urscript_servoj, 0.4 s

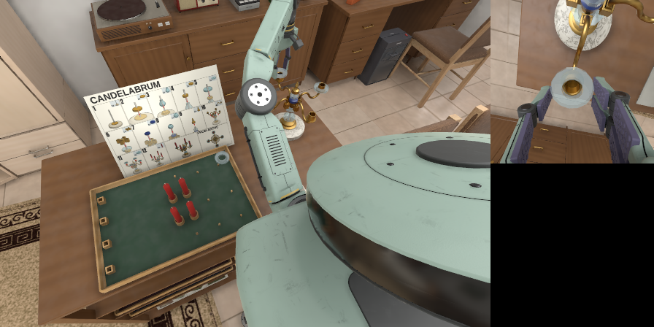R joints -9 116 89 48 69 108 120, 821 -186 203, -3 -1 -100, -30 95 -1, 54. Torso joints 615. Base. Camera 112 205 763, 52 -19 -83, -33 -94 2
servoj([-0.1636, 2.0209, 1.5611, 0.8342, 1.2028, 1.8853, 2.1031])
rq_move(140)
set_torso([0.615])
set_base([0.000, 0.000, 0.0000])

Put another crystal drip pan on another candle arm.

servoj([-0.1810, 2.0069, 1.5600, 0.8730, 1.2040, 1.8647, 2.0862])
rq_move(150)
